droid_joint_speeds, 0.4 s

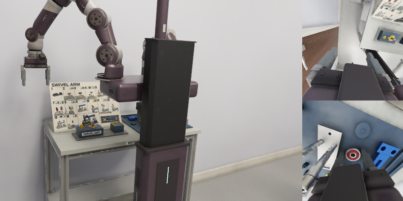R joints 1 50 49 79 -4 2 -116, 378 -194 21, -1 0 -100, 87 50 -1, 53. L joints 54 19 14 112 0 35 -54, 268 475 312, 0 1 -100, 0 -100 -1, 94. Torso joints 853. Base. Camera -1060 650 551, 83 -52 -23, -51 -86 7

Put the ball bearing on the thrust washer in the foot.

[0.01, 0.02, -0.01, 0.00, 0.20, -0.02, -0.21, 0.57, 0.00, 0.01, -0.01, 0.00, 0.00, 0.00, 0.00, 0.00, 0.001, 0.000, 0.000, 0.000]
